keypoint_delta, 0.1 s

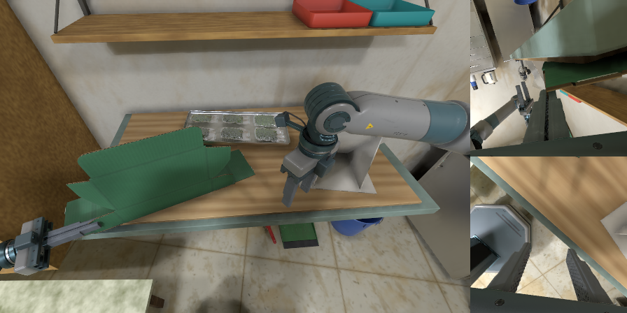R 160 458 305, 0 100 0, 79 0 61, 61. L -392 552 268, 91 0 41, -41 -8 91, 2. Base. Head 0 46. Camera 1436, 0 72 69, 100 0 0

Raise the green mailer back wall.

R500500500 L500500500484497536517503463 B500500500
